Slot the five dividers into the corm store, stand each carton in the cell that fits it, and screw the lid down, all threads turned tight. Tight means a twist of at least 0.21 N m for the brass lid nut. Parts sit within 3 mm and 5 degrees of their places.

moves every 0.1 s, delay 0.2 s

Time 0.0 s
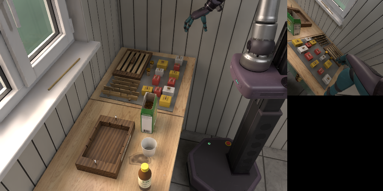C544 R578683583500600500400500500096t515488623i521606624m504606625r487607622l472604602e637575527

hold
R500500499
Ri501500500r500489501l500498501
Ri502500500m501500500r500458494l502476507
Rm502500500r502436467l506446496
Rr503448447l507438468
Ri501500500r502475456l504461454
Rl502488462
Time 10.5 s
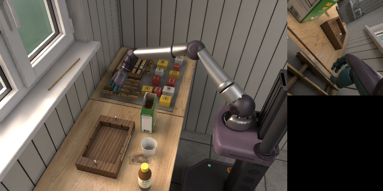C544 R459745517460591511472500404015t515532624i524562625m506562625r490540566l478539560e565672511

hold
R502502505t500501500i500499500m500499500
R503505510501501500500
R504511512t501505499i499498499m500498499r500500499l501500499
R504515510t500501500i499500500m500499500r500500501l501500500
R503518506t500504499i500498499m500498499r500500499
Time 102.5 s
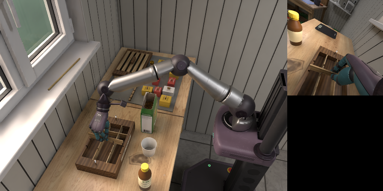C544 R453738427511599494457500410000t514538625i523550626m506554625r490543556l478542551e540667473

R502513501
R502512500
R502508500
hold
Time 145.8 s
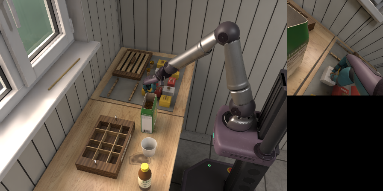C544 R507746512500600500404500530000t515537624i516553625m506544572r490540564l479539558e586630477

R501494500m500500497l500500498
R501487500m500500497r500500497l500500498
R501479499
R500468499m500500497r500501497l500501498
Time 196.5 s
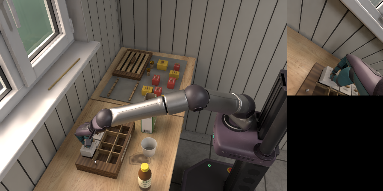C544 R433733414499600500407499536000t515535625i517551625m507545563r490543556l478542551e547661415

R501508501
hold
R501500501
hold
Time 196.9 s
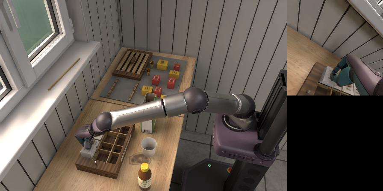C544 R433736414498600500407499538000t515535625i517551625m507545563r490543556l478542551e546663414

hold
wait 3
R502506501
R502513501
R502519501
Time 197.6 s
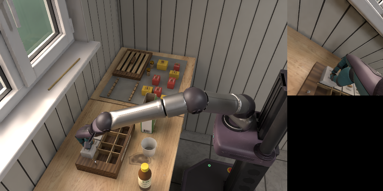C544 R432737414498600500407498538000t515535625i517551625m507545563r490543556l478542551e546663414

R501519501t503512496i501495498
R502513501t501504499i500498500
Rt500499500i500501500
Rt500497500i499503501
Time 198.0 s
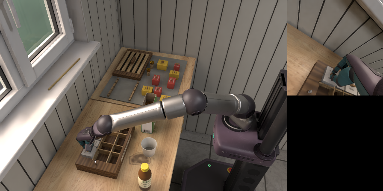C544 R433741414498600500407498538000t515535625i517551625m507545563r490543556l478542551e545665413

Rt500495500i499505502
Rt500485499i498516499m500499505r500498504l500499504
Rt500488499i498520499m500499506r500499503l500499503
Rt500495500i498516500m500499504r500498507l501498506
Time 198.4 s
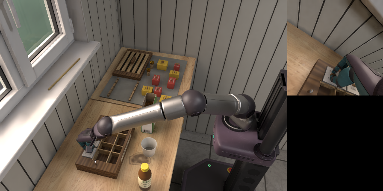C544 R433744414498600500407498538001t515532625i517552626m507545563r490543556l478542551e545665413

Rt500504500i499506500m500498504r500499504l501499503
Ri500498500m500499504r500500504
Rm500499504r500500502l500500502
Rr500500502
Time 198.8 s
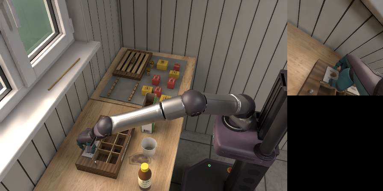C544 R433744414498600500407498538020t515522625i514571626m507544569r490541562l479540556e545665413

R502498500m499500502r500500502
R502490501r500500502l500500502
R503480502m500501502r500499501
R507464510m500501501r500499501
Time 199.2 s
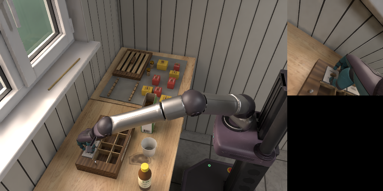C544 R433744414498600500407498538014t515526624i515568626m506542573r490541565l478539558e545665413

R514453521
R524448538l501500500
R533452552500499500500t500501500i500499500e531452522
R540465562500498500500
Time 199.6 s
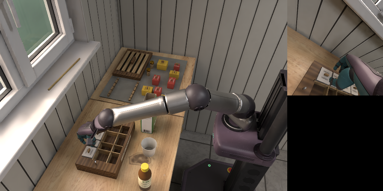C544 R435732418498600500407498538015t515526624i515568626m506543574r490540566l478539559e548659414

R543478567500497500500i500498500
R545490570500497499500i500499500
R545497570500497499500t500501500i500498500
R547500570500497499500i500499500
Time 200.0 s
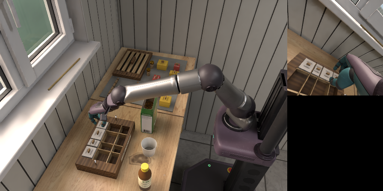C544 R448721438498600500407498536013t515527624i515567626m506543574r490540566l479539559e559643423

R548500570500497499500i500498500
R548500570500496499500t500501500i500499500
R547499571500496500500i500498500
R546499571500496500500t500501500i500499500
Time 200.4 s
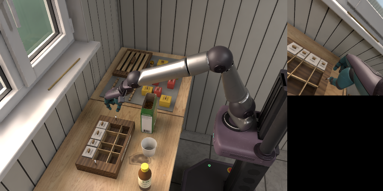C544 R464721461499600500405499532012t515527624i515566626m506543574r490540566l479539559e569633436

R545498571500497500500i500498500
R545498571500497499500t500501500i500499500
R545499571500497499500i500498500
R544498572500496499500t500501500i500499500
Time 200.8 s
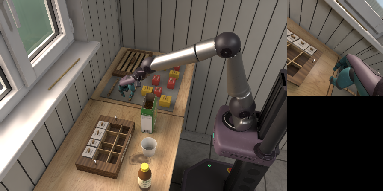C544 R479721484499600500404499528010t515528624i515564626m506543574r490540566l479539559e578627451

R544498572500496500500i500498500
R543502571500496500500t500501500i500500499
R542510567500497500500t500501500e509505530
R534526552i500501500
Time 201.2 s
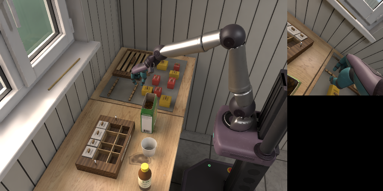C544 R492721505500600500403500525009t515529624i515563626m506543574r490540566l479539559e586625463

R524540535500498500500
R513543518
R506536508
R502522502
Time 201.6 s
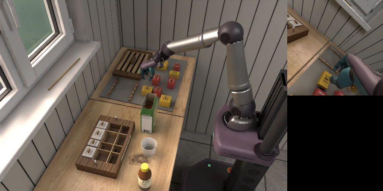C544 R504730525500600499402500521009t515530624i516564626m506543574r490540566l479539559e588628474

R501510499
hold
hold
hold
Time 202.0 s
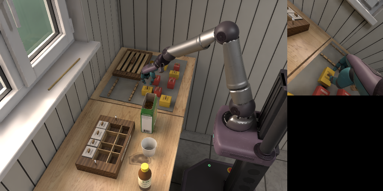C544 R505737526500600499402500521009t515530624i516564626m506543574r490540566l479539559e586631480

hold
hold
R500500499
hold
hold
R501499499
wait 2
R501505502500501500500
R500510504500503500500
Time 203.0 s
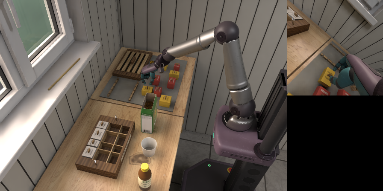C544 R505737526500600500402500521009t515530624i516564626m506543574r490540566l479539559e586631480

R500516504
R500518503
R501519502
R502516502
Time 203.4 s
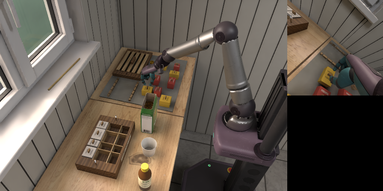C544 R504740527500600500403500523009t515530624i516564626m506543574r490540566l479539559e585632481

R502511501
hold
R501501499
Rt499505500i500495500
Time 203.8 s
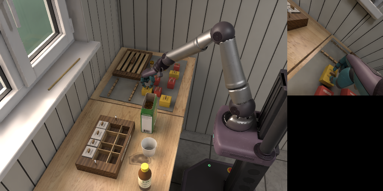C544 R505745527500600499403500524009t515530624i516564626m506543574r490540566l479539559e584634485

hold
Rt500505500i501494500
Rt501505500i501494500
Rt500505500i500494500
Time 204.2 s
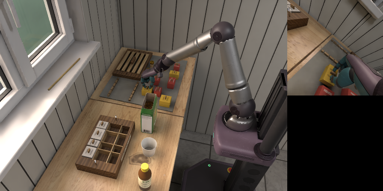C544 R505746527500600500403500524005t515532625i516562626m506543574r490540566l479539559e584634486

Rt500505500i500494500
Rt500501499i500497499
R501498500t500505498i501493497m500500499r500500499
R501496500t501510497i502489496m500500497r500500497l500500497
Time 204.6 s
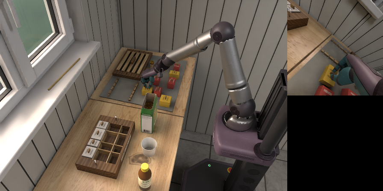C544 R505746527500600500403500524000t515537625i516556626m506543574r490540566l479539559e584634486

R501489500t501513496i502488496
R501481499i502489496m500500497r500500497
R501470499i502488496m500500497r500500497l501501498
R501463500t502512496m500500497l501501498
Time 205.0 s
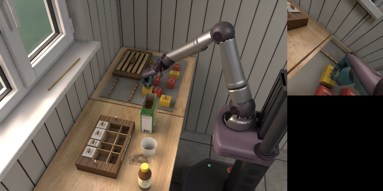C544 R505745527500600500403500524000t515538625i516554626m506543572r490540564l479540557e584634485

R501464500m500500497r500500497l501501498
R501470500i502488495m500500497r500500497l500500498
R501481499
Rm500500497r500501497l500500498
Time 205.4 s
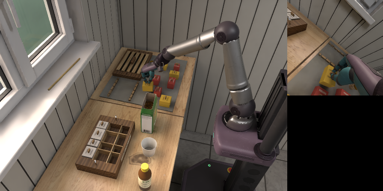C544 R505735527500600500403500524000t515538624i516554626m506544568r490540561l479540555e586630478

hold
hold
R498493495m500501498r499501499l500501499
R495487488
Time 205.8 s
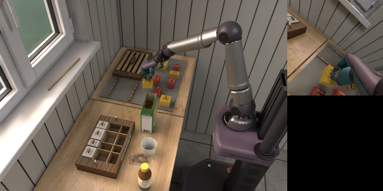C544 R505730527500600500403500524000t515538624i516554626m506544565r490541557l479541552e587629476

R487478475
R480474463r500502499
R472476449500501500500
R467483438
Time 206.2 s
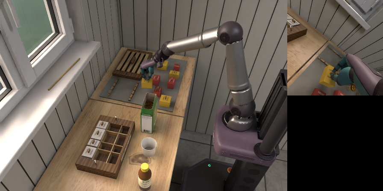C544 R503727524500600500403500524000t515538624i516554626m506545563r490542557l478542552e588628473

R465491432
R463496432
R463498432
R462498431
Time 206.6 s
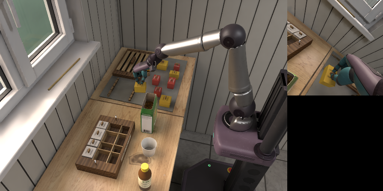C544 R492720506500600500403500525000t515538624i516554626m506545563r490543556l478542551e586626463

R462498430500501501500
R462498429
R462499429
R463502431e474514459
